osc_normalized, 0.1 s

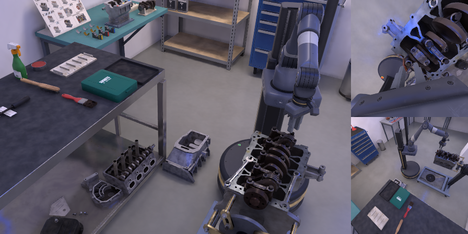R 600 -55 1037, -1 0 -100, 64 -77 0, 24. Base. Camera 1714 -376 1864, -80 -10 -60, -14 99 2

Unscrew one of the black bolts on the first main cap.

[0.000, 0.000, -0.012, 0.000, 0.000, 0.000, 0.56, 0.000, 0.000, 0.000]
